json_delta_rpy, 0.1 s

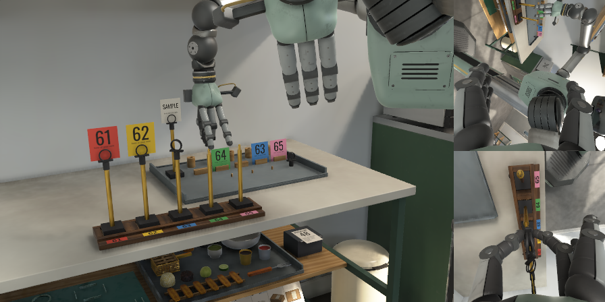R 537 -124 230, -4 5 -100, -66 75 6, 11, tips 0 -16 145, 23 91 139, 0 12 147, -23 82 143. L 207 367 495, 11 -88 -47, 24 -44 87, 126, tips 0 76 145, 23 -74 147, 0 -74 147, -23 -74 147. Base. Camera 101 1000 527, 31 -91 -27, -95 -31 -3

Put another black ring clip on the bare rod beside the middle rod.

{"right": {"grip": 0.00}}
